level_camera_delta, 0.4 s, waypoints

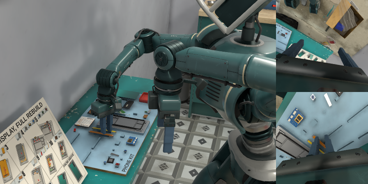R -86 784 1320, 0 100 0, -72 0 -70, 18. L 87 527 874, 0 100 0, 7 0 -100, 110. Base. Camera 1625, 2 43 90, 100 -4 0

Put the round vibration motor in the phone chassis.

R505506367499454499500 L500500500 B500500500
